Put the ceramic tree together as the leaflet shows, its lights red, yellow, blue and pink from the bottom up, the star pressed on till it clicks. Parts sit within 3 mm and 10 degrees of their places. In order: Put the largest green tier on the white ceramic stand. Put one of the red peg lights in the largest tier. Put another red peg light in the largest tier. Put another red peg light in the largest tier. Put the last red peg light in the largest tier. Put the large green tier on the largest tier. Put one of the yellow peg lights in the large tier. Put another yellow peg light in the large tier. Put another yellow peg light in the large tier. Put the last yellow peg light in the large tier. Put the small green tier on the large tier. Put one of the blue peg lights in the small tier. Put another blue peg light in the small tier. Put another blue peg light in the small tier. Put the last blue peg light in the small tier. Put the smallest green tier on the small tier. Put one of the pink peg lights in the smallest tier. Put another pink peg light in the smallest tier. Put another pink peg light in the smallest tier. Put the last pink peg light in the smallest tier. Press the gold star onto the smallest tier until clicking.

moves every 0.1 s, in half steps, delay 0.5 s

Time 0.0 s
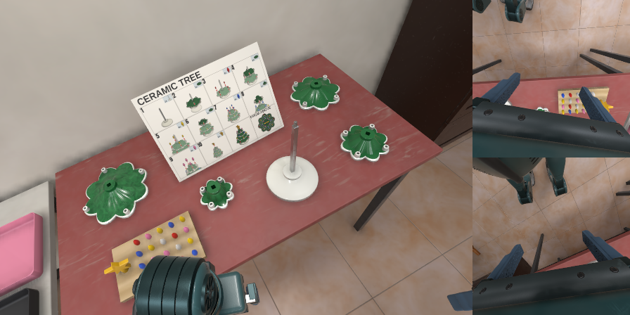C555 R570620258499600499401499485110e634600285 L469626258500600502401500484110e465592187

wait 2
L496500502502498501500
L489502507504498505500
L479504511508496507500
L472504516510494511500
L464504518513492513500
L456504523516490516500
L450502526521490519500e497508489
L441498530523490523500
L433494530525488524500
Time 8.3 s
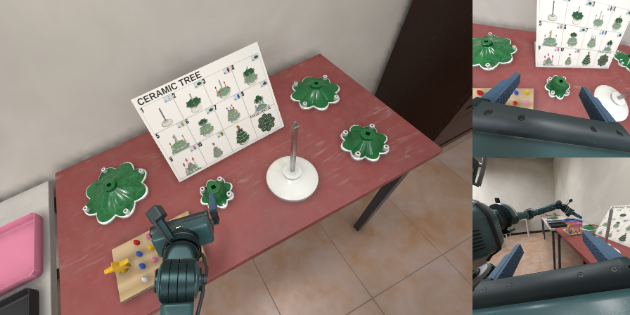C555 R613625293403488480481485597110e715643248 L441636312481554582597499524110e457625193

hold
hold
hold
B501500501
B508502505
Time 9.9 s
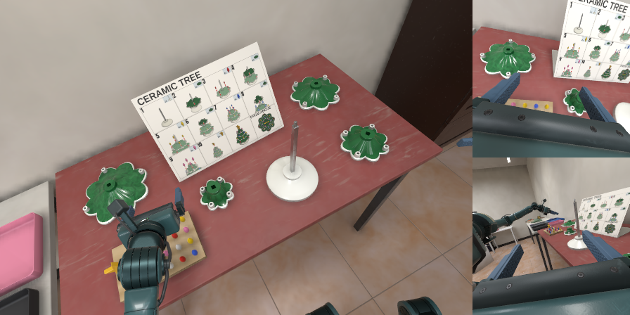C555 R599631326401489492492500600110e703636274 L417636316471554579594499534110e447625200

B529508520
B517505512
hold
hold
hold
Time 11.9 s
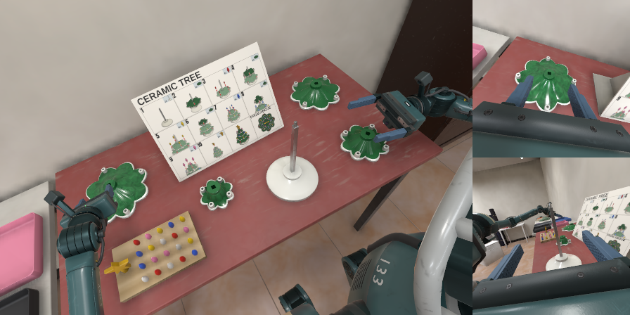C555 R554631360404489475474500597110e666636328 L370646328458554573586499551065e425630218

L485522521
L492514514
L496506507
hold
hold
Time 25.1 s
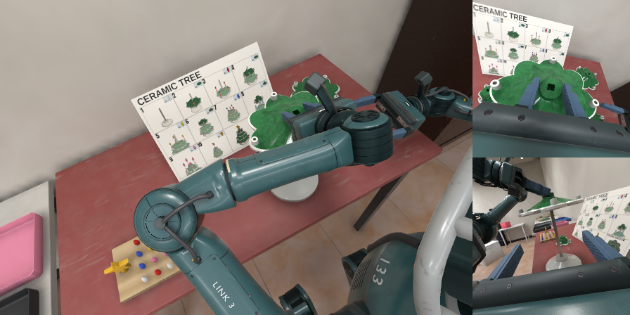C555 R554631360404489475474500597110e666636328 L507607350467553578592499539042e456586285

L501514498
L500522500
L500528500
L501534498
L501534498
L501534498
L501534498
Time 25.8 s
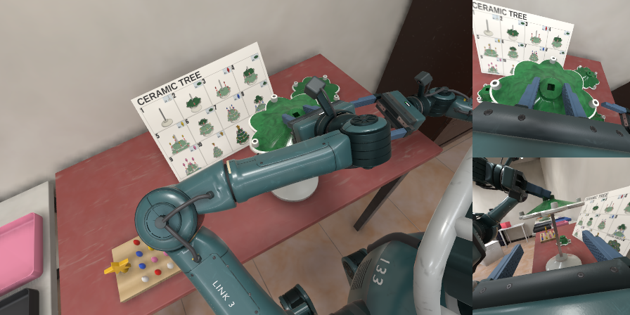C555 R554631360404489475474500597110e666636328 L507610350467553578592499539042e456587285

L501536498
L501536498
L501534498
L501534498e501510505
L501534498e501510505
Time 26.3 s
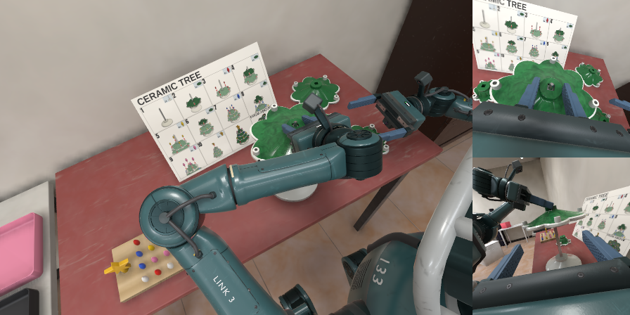C555 R554631360404489475474500597110e666636328 L507619350467553578592499539042e455591287

L501534498e500514507
L500534500e502516508
L501534498
L503534499
L503534499
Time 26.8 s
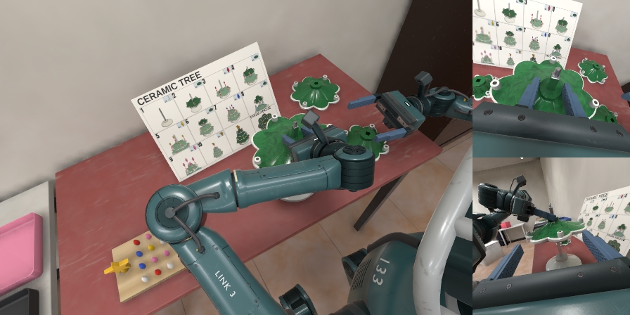C555 R554631360404489475474500597110e666636328 L507629350467553578592499539042e455595289

L503534499
L501536498
L501534498
L501534498
L501532498
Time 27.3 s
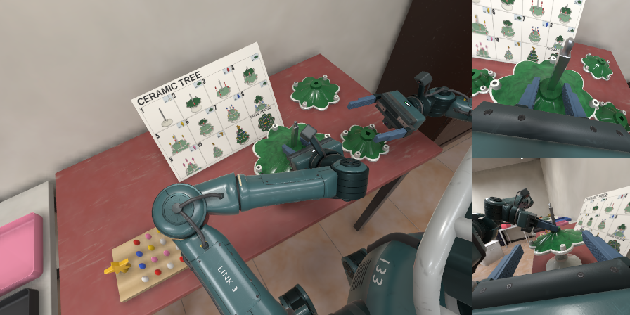C555 R554631360404489475474500597110e666636328 L507638350467553578592499539042e455600291

L501530498
L503524499
L503518499e504504505
L503514499
L501510498
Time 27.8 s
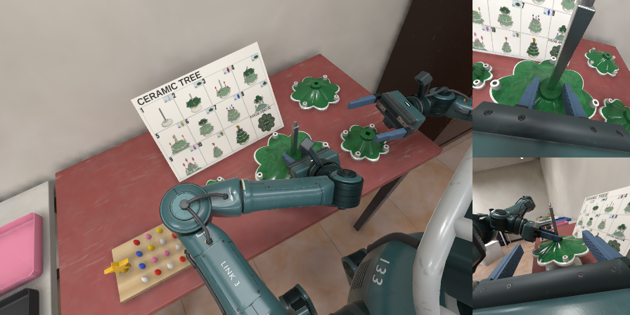C555 R554631360404489475474500597110e666636328 L507648350467553578592499539042e455605294

L501508498
L501506498
L503504499
L503502499
hold
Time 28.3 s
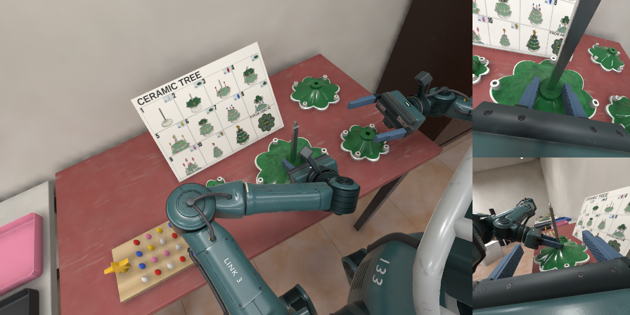C555 R554631360404489475474500597110e666636328 L507655350467553578592499539042e456608295

L501500498
hold
hold
L502502501500500500514
L502502501500500500513
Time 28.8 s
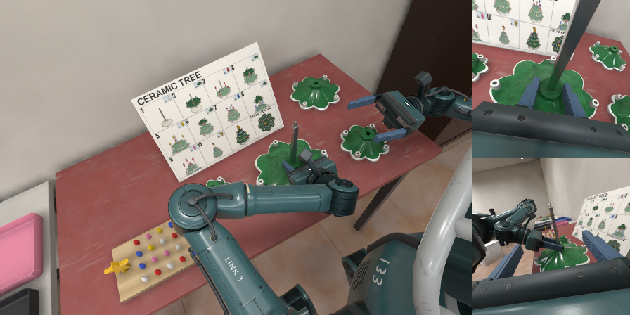C555 R554631360404489475474500597110e666636328 L507657349467553578592499539042e456609296

hold
L498502499
hold
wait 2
L503496495
L507490488
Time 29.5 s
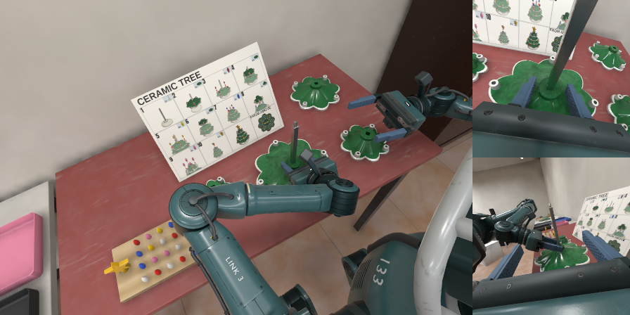C555 R554631360404489475474500597110e666636328 L508657350467553578592499539055e457609296

L511482478e510470499
L513474470500500500473e515452498
L509470461497500501500e507458492
L498470457494502499500e489472484
L472478458487502495500e456484460
L446482458482502492500e429490435
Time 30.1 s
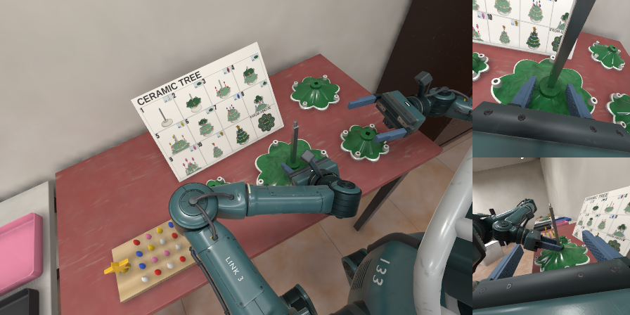C555 R554631360404489475474500597110e666636328 L508656348467553578592499539055e457609296

L426486456476504490500e410496409
L416484453472504488500e407500389
L411490454469502489500e414512379
L407498457469500489500e427522376
L403506464469498486500e443528380
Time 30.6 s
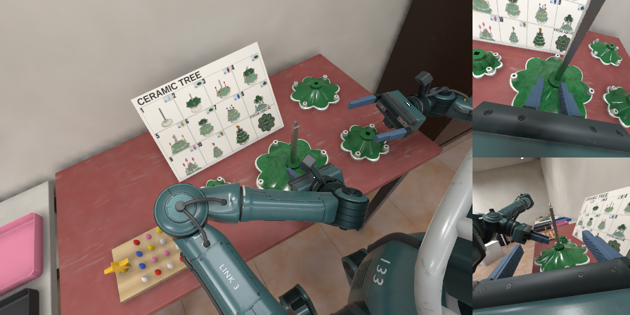C555 R554631360404489475474500597110e666636328 L506649338469559575592500538028e455600291

L401512467469498486500e457530391
L399518470469498486500
L399520470468496488500
L399522470468496488500
L401522471468496488500
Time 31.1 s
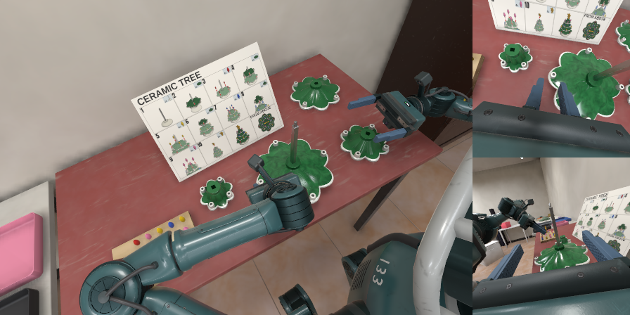C555 R554631360404489475474500597110e666636328 L483647326478579558593499536028e432602263

L401520471469496489500
L402520472469496489500
L402520472469496489500e499504486
L409520474470496487500
L423520477477496491500
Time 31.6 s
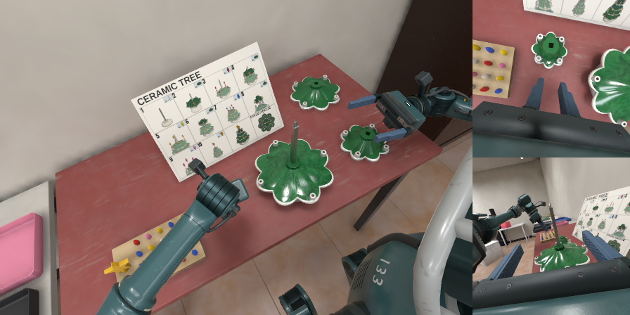C555 R554631360404489475474500597110e666636328 L457653318488594532592498539028e425610239

L437526481482498494500
L452532483488498497500
L464536486
L472540488
L477540488
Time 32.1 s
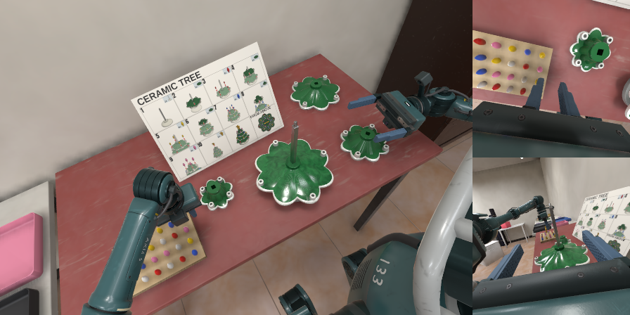C555 R554631360404489475474500597110e666636328 L432658310499600506590499543028e424614233

L483530493500500500500
L489520496
hold
hold
hold
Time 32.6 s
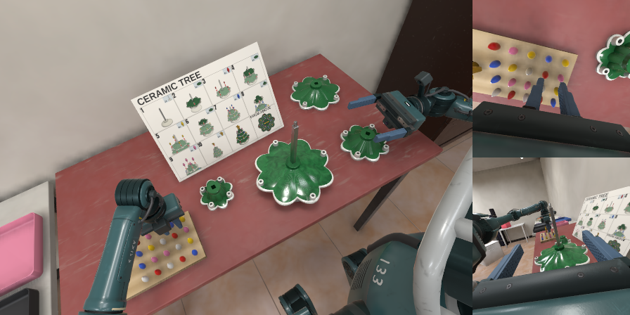C555 R554631360404489475474500597110e666636328 L422667306501600499590500544028e424617232

hold
L501504498
L499510497
L499518497
L499522497
L499524497
L498524499
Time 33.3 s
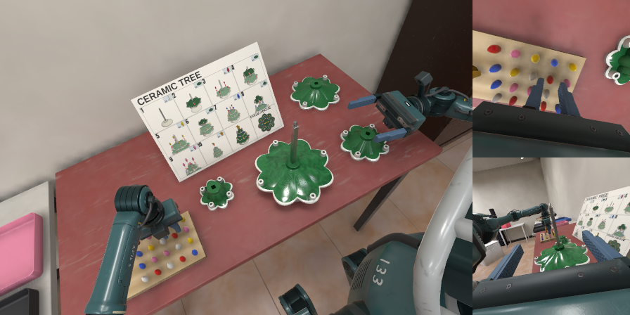C555 R554631360404489475474500597110e666636328 L420671305501600499590500544028e424618231

L501520498
L501514498
hold
hold
L500500500499500502496
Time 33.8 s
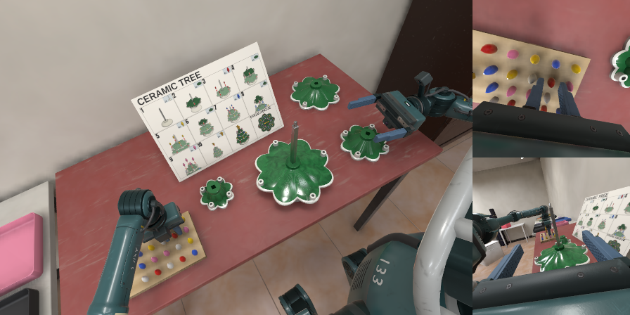C555 R554631360404489475474500597110e666636328 L420675305501600499590500544028e424619230

hold
L500500500500500500496
L500500500500500500496
hold
L500500500500500500496
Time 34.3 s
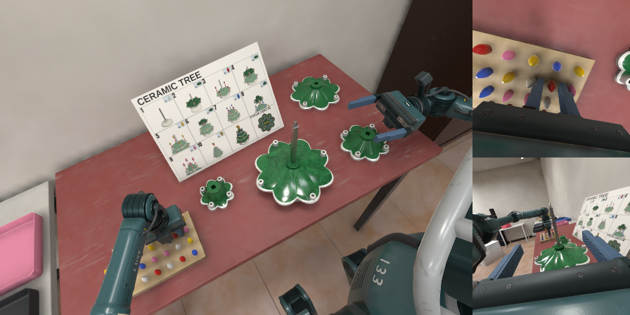C555 R554631360404489475474500597110e666636328 L420678304501600499590500544028e424620230

hold
L500500500500500500496
hold
L500500500500500500496
hold
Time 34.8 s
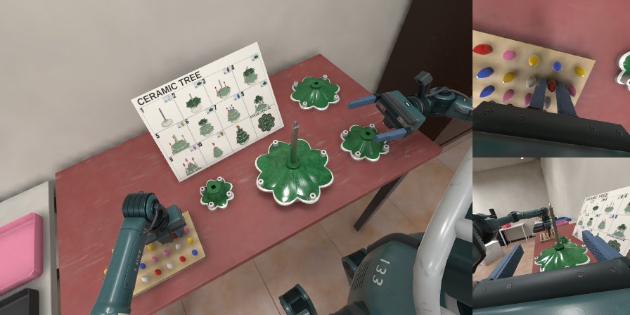C555 R554631360404489475474500597110e666636328 L420678304500600498590501544020e424620230

L500500500500500500496
L500500500500500500505
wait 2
L500492500
L500486500
L500476500
L500470500
L500462500
L500456500
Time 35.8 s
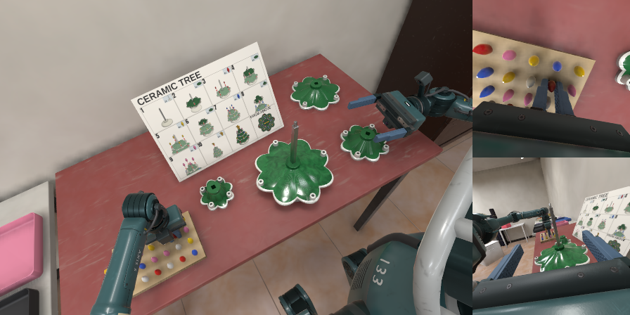C555 R554631360404489475474500597110e666636328 L420678304500600498590500544014e424620230

L500442500e502478501
L508432502
L530432516
L556444531
L578466541
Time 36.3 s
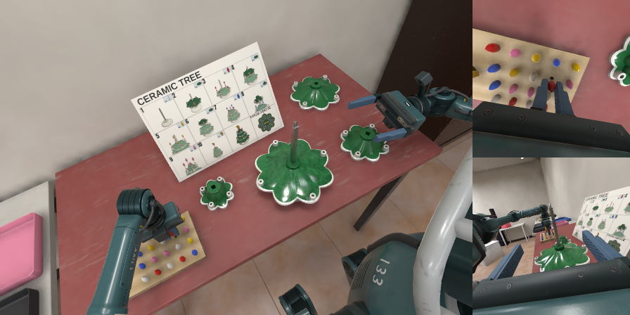C555 R554631360404489475474500597110e666636328 L420672304500600498590500544014e424619230

L587488545
L591500547
L590500548501500498500
L594500549e515480565
L595500547e520478568
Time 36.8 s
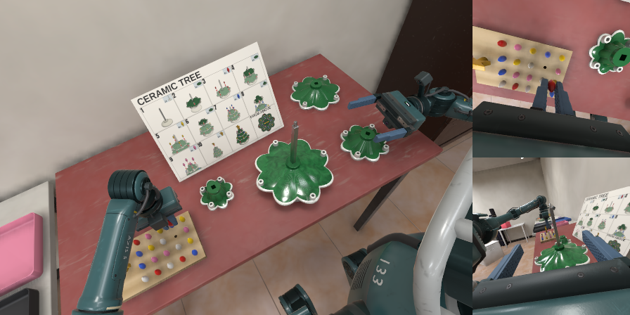C555 R554631360404489475474500597110e666636328 L426656308500600498590500544014e424613234

L595500547
L592500545
L587498542
L577500539
L563504530
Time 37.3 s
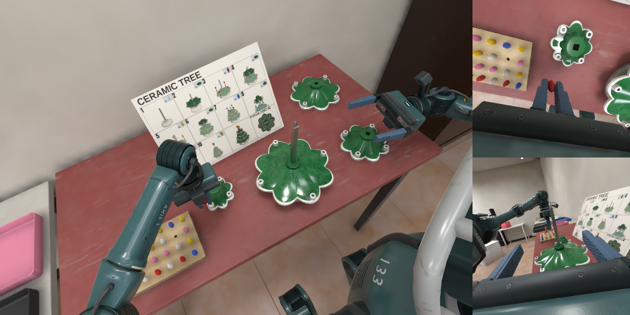C555 R554631360404489475474500597110e666636328 L449654320501600498590500544014e427609250

L551508523
L542512520
L536516517
L527516514
L515510509
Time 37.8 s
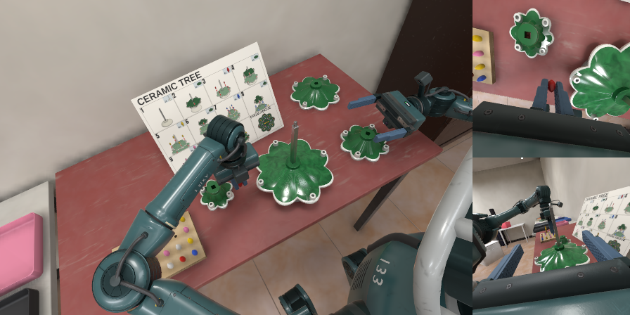C555 R554631360404489475474500597110e666636328 L472654331500600498590500544014e434605269

L507506504
hold
hold
hold
L500504500
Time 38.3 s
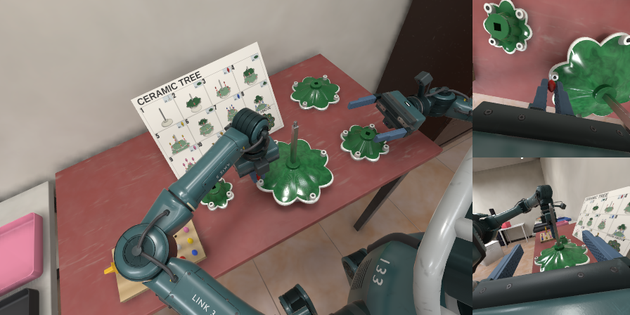C555 R554631360404489475474500597110e666636328 L483657336501600498590500544014e440606278

L500510500
L500514500
L500514500
L500512500
L500512500
L500512500
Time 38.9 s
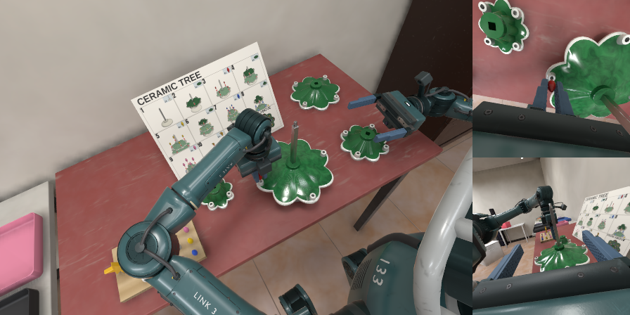C555 R554631360404489475474500597110e666636328 L484658337501600499590500544014e440606278

L500514500
L500512500e498498499
L500510500
hold
hold
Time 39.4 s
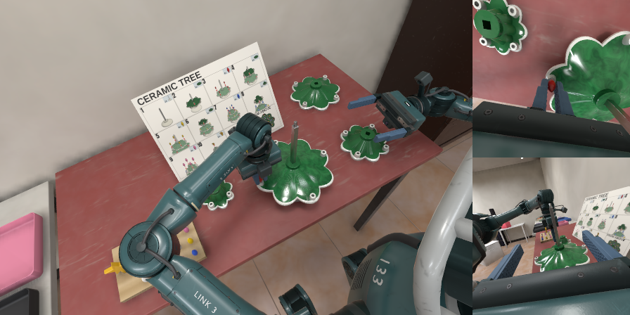C555 R554631360404489475474500597110e666636328 L484662337501600499590500544014e440608279

hold
L500502500
hold
hold
L500502500500500500514
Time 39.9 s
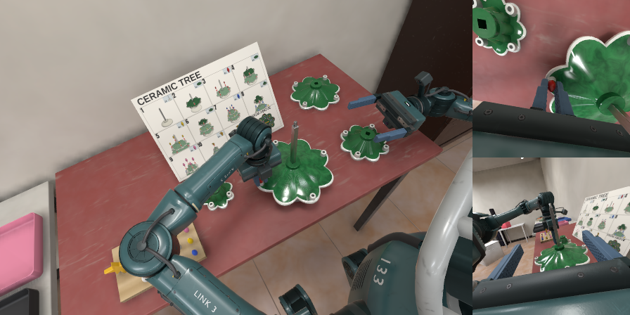C555 R554631360404489475474500597110e666636328 L484664337501600499590500544014e440608279

hold
hold
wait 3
L500492500
L500484500
L500468500
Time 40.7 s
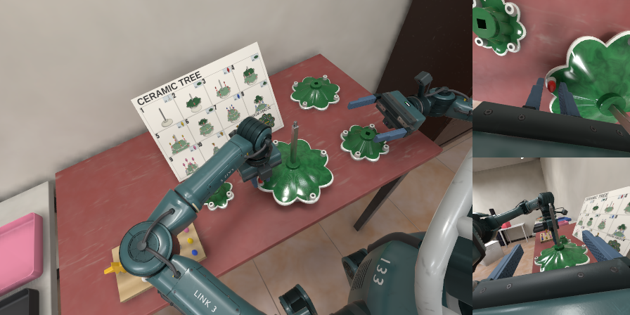C555 R554631360404489475474500597110e666636328 L484664337501600499590500544028e440608279

L498456499
L489450496
L474456489
L446474482
L425494474
L411506466
L407508461
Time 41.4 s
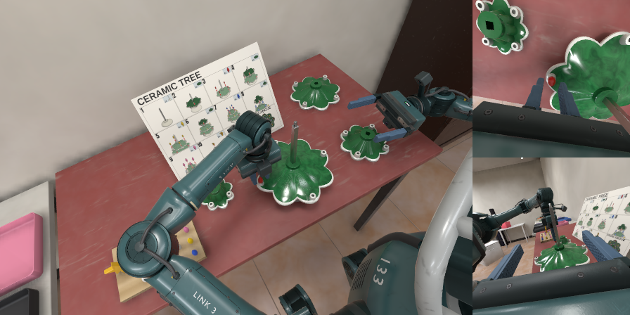C555 R554631360404489475474500597110e666636328 L484658337501600499590500544028e440606278

L406508463
L405508465
L405508465
L403508464e483510439
L404508462e486510441
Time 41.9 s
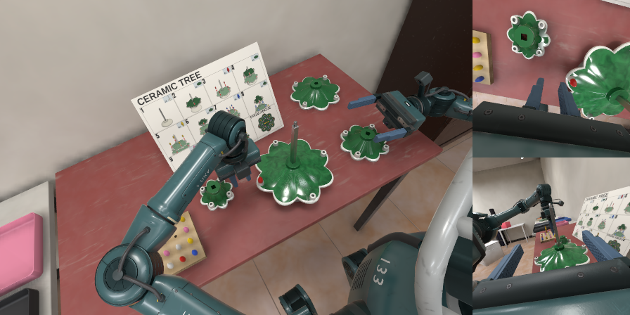C555 R554631360404489475474500597110e666636328 L469653331501600499590500544028e433606267

L404508462e489512445
L404508462
L403510464
L405510465
L405510465
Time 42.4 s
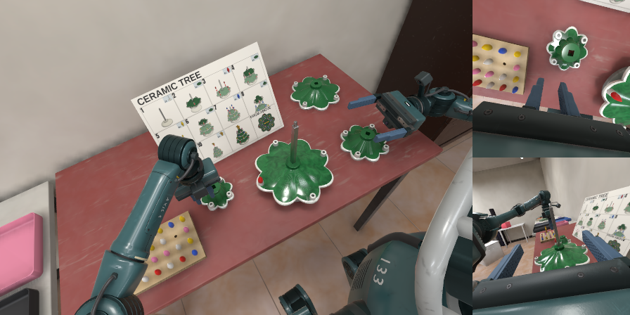C555 R554631360404489475474500597110e666636328 L444655321501600499590500544028e426610250

L405508465
L405510465
L411514466
L422522468
L446540477
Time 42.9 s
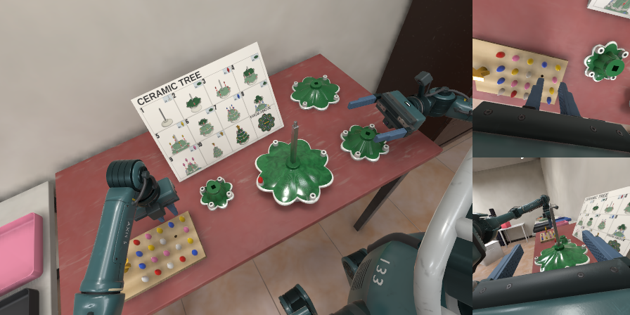C555 R554631360404489475474500597110e666636328 L419657312501600499590500544028e424613238

L470556487
L489560496e499508497
L498552499
L501540503
L500532500
